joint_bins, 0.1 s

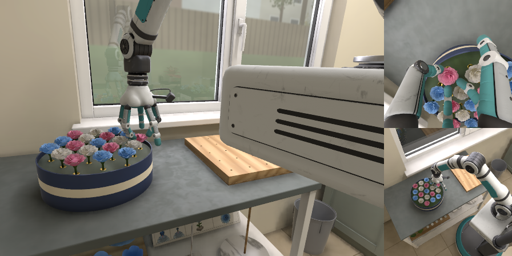R joints -9 46 95 0 40 -69, 623 92 134, 0 0 -100, 19 98 0, 38, tips 0 -27 146, 90 -29 145, 16 22 146, -16 22 146, -89 -29 145. Torso joints 767. Base. Camera 8 370 347, 76 -59 -28, -61 -79 3

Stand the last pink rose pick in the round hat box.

128 128 128 128 128 128 38 128 126 130 128 128 128 130 129 128 126 129 129 128 128 128 128 128 128 128
